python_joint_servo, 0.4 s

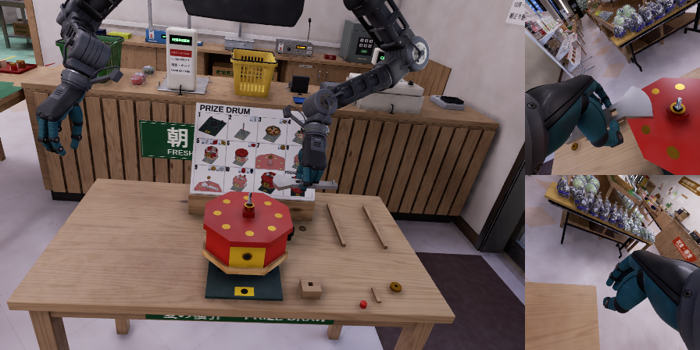R joints -24 50 -8 129 7 -70 62, 387 -341 1142, 0 0 -100, 92 -38 0, 22, tips 15 29 124, 24 66 126, 7 65 125, -10 41 66. L joints -26 53 -35 128 -16 -54 79, 288 213 1057, 2 -13 -99, -99 -13 0, 16, tips 17 -25 107, 18 -67 108, 6 -45 63, -10 -43 56. Torso joints 698. Base. Camera 1110 123 1516, -88 -1 -47, -7 99 10
right.servo_j([-0.422, 0.870, -0.136, 2.259, 0.126, -1.216, 1.085])
right.gripper.move(0.022)
right.move_thumb(0.015, 0.029, 0.124)
right.move_index(0.024, 0.066, 0.126)
right.move_middle(0.007, 0.065, 0.125)
right.move_ring(-0.010, 0.041, 0.066)
left.servo_j([-0.459, 0.916, -0.610, 2.237, -0.276, -0.943, 1.378])
left.gripper.move(0.016)
left.move_thumb(0.017, -0.025, 0.107)
left.move_index(0.018, -0.067, 0.108)
left.move_middle(0.006, -0.045, 0.063)
left.move_ring(-0.010, -0.043, 0.056)
torso.move(0.698)
base.move(0.000, 0.000, 0.000)

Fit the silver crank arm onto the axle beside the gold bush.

right.servo_j([-0.421, 0.870, -0.136, 2.260, 0.128, -1.216, 1.085])
right.move_ring(-0.010, 0.040, 0.065)
left.servo_j([-0.328, 0.618, -0.780, 2.151, -0.396, -1.093, 1.257])
left.gripper.move(0.001)
left.move_thumb(0.017, -0.032, 0.104)
left.move_index(0.019, -0.058, 0.104)
